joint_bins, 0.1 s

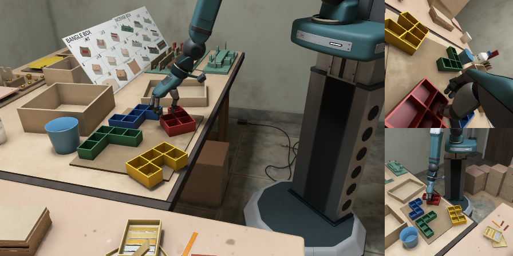R joints 21 57 104 -16 -16, 586 -196 72, -7 -14 -99, 99 -15 -5, 27, tips 15 26 124, 21 68 125, 4 68 125. Torso joints 749. Base. Camera 982 706 555, -42 -76 -49, -87 50 -3

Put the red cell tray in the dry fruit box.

130 124 140 120 123 71 128 128 128 128 128 128 128 128 128 128 128 128 128
